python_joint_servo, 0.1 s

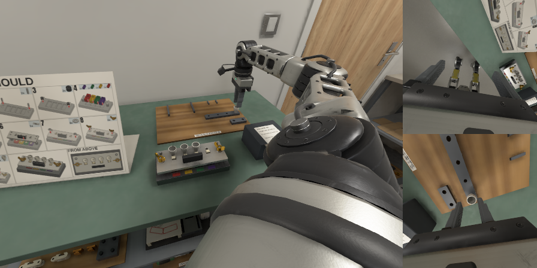R joints 49 86 -43 61 -95 94 -70, 332 -665 72, 0 0 -100, 69 -73 0, 35. L joints 129 15 -102 76 -53 99 -120, 435 41 305, 0 0 -100, 0 -100 0, 110. Torso joints 382. Base. Head -53 40. Camera 91 -69 405, 46 -62 -64, -80 -60 0
right.servo_j([0.849, 1.506, -0.755, 1.059, -1.652, 1.634, -1.223])
right.gripper.move(0.035)
left.servo_j([2.257, 0.256, -1.775, 1.324, -0.927, 1.719, -2.092])
left.gripper.move(0.110)
torso.move(0.382)
base.move(0.000, 0.000, 0.000)
head.move(-0.932, 0.694)

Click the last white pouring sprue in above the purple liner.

right.servo_j([0.840, 1.499, -0.760, 1.052, -1.655, 1.615, -1.224])
